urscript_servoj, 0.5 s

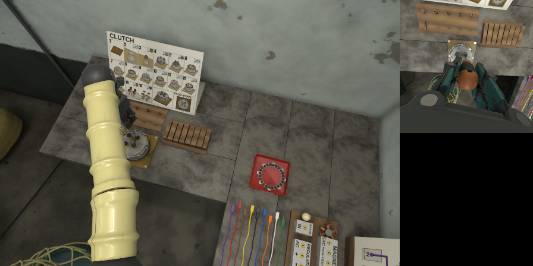R joints 134 31 54 86 -55 -84 -135, 806 -174 275, 3 -2 -100, -7 -100 2, 31. Torso joints 479. Base. Camera 543 -581 1071, 37 17 -91, 41 -91 0
servoj([2.3344, 0.5365, 0.9397, 1.4982, -0.9567, -1.4692, -2.3517])
rq_move(185)
set_torso([0.479])
set_base([0.000, 0.000, 0.0000])

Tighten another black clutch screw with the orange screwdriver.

servoj([2.3199, 0.5436, 0.9447, 1.5036, -0.9709, -1.4600, -2.4333])
rq_move(255)
set_base([0.000, 0.000, -0.0002])
